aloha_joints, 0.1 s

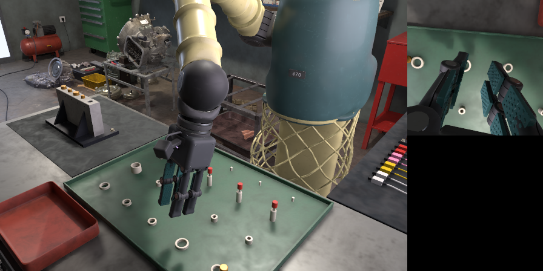R joints 123 2 37 73 128 56 -110, 929 25 106, 24 -10 -97, -37 -93 0, 30. Torso joints 582. Camera 1323 344 522, -74 -48 -48, -55 84 0
[2.139, 0.028, 0.641, 1.268, 2.234, 0.970, -1.919, 0.27, 0.582]

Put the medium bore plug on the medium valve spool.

[2.028, -0.019, 0.731, 1.062, 2.305, 1.106, -2.097, 0.27, 0.581]
